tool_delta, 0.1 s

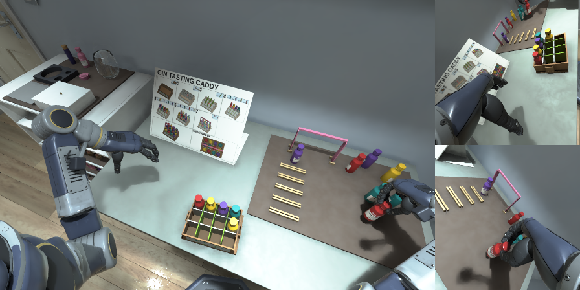R 496 573 240, 0 100 0, -3 0 100, 16, tips 15 29 124, 24 59 126, 6 60 125, -9 40 61, -21 40 55. L -250 527 351, 0 100 0, -92 0 -39, 96, tips 15 12 123, 21 -106 124, 4 -106 125, -13 -107 122, -28 -104 102. Base. Camera 710, 0 78 63, 100 0 0

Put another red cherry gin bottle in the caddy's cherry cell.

R501501464500500500485t501511497i499494498m500496498r500500498l500500498 L500500500 B500500500
